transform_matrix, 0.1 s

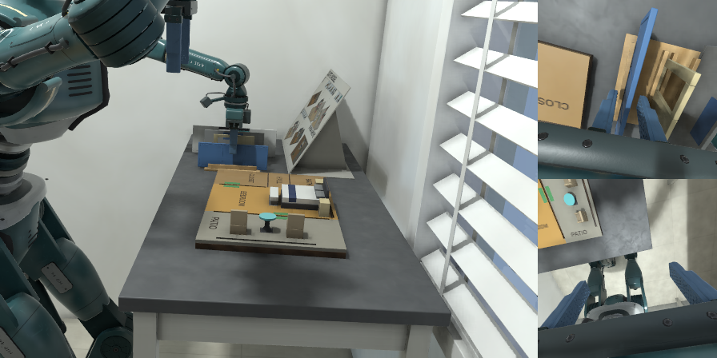R 316 -156 379, 0 0 -100, 0 -100 0, 110. L 401 487 67, 0 0 -100, 0 100 0, 28. Base. Camera 426 -1091 487, 5 95 -31, 100 -3 7
right matrix: 1.000 0.000 0.000 0.316 0.000 -1.000 0.000 -0.156 0.000 0.000 -1.000 0.379; gripper: 0.110
left matrix: -1.000 0.003 -0.001 0.401 0.003 1.000 -0.002 0.487 0.001 -0.002 -1.000 0.067; gripper: 0.028
base: 0.000 0.000 0.000

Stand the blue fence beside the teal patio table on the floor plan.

left matrix: -1.000 0.003 0.000 0.401 0.003 1.000 -0.002 0.487 0.000 -0.002 -1.000 0.064
